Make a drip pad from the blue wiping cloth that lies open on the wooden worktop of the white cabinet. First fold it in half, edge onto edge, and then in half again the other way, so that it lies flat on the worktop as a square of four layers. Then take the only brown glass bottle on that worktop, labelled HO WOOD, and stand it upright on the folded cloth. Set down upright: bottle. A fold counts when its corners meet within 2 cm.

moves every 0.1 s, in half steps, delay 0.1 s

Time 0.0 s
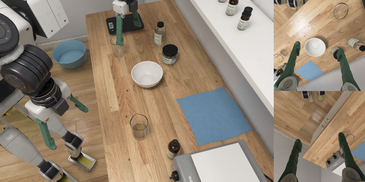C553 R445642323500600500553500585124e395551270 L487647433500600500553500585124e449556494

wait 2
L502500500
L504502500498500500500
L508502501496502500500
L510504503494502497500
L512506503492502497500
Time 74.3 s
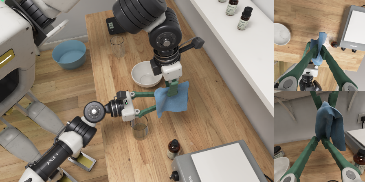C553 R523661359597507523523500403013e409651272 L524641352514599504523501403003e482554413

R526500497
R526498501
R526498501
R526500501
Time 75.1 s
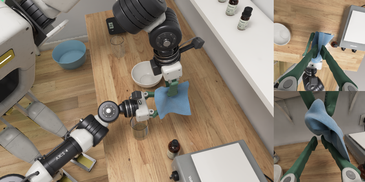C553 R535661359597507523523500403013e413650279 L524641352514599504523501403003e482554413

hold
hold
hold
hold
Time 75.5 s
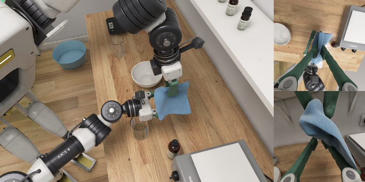C553 R536661359597507523523500403013e413649279 L524641352514599504523501403003e482554413

hold
hold
hold
hold
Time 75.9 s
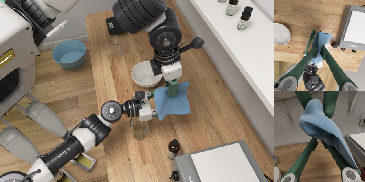C553 R536661359597507523523500403013e413649279 L524641352514599504523501403003e482554413

hold
hold
hold
hold
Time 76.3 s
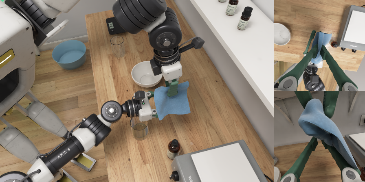C553 R536661359597507523523500403013e413649279 L524641352514599504523501403003e482554413

hold
hold
hold
hold
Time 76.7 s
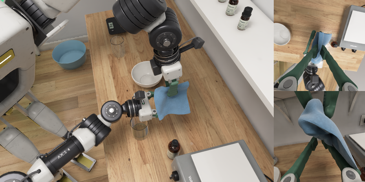C553 R536661359597507523523500403013e413649279 L524641352514599504523501403003e482554413

hold
hold
hold
hold
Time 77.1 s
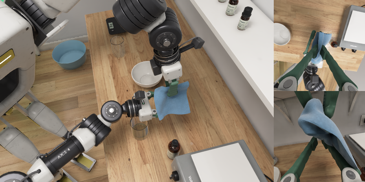C553 R536661359597507523523500403013e413649279 L524641352514599504523501403003e482554413

hold
hold
hold
hold
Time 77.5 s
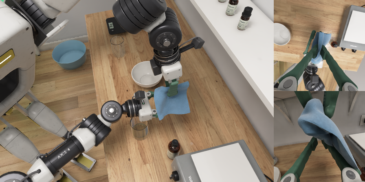C553 R536661359597507523523500403013e413649279 L524641352514599504523501403003e482554413

hold
hold
hold
hold
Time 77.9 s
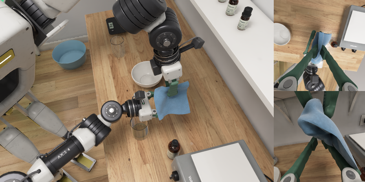C553 R536661359597507523523500403013e413649279 L524641352514599504523501403003e482554413

hold
hold
hold
hold
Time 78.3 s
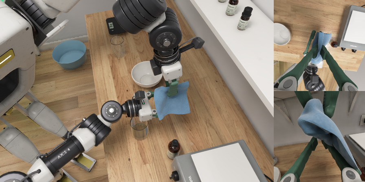C553 R536661359597507523523500403013e413649279 L524641352514599504523501403003e482554413

hold
hold
hold
hold
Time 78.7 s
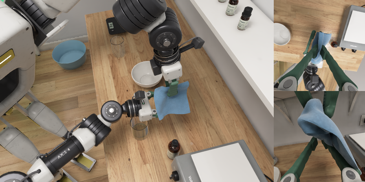C553 R536661359597507523523500403013e413649279 L524641352514599504523501403003e482554413

hold
R498508504498500504507 L500484500
R491516505497500508500 L500468500
R478514504497500510500 L500466500
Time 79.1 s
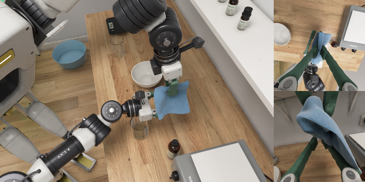C553 R536662359597508523523500403013e413649279 L524640352514599504523501403003e482554413

R466512499497500510500 L498474500e484482496
R460504494499500506500 L500484498e482480496
R457498490e488498463 L500492498e486486497
R453498489 Le494494499
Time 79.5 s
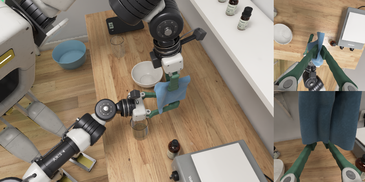C553 R530664359596515523523500403020e411650275 L524634352514599504523501403003e478550412

R453498487
R449498485 L500502500
R447498485500498498500
R447494485501500494500
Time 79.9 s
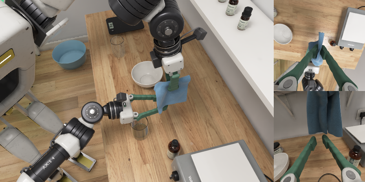C553 R519663356596515523523500403020e408650267 L524634351514599504523501403003e478549412

R449492483503500492500
R451490483503500494500
R453488483501500494500
R459486484501500494500
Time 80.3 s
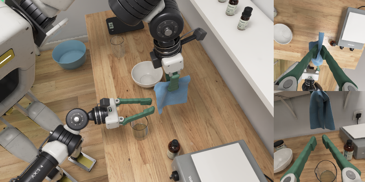C553 R506661352597510524524500403020e403650258 L524634351514599504523501403003e478549412

R467488485501500494500
R483494492
R496498498
L500500500
